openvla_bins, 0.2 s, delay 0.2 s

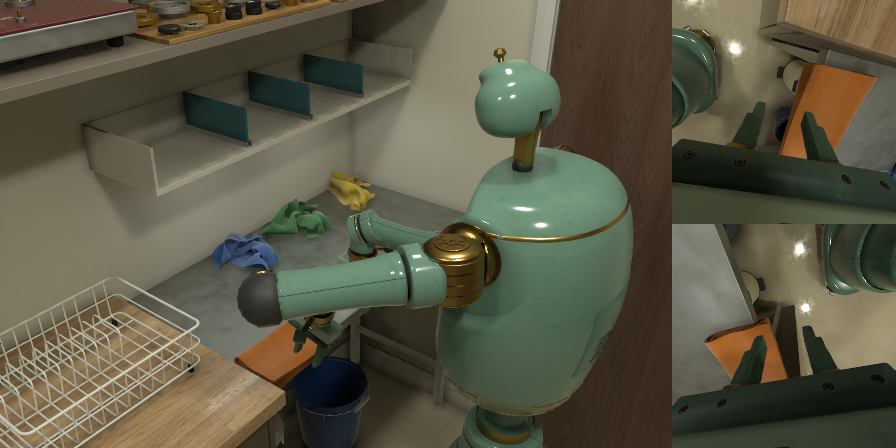R 51 195 1644, -8 89 46, 79 34 -51, 45. L -63 291 1502, -20 78 60, -77 -50 40, 45. Base. Camera 1919, -1 -88 -48

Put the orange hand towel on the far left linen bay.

131 124 130 136 118 122 104 130 128 131 133 124 135 115 128 128 128
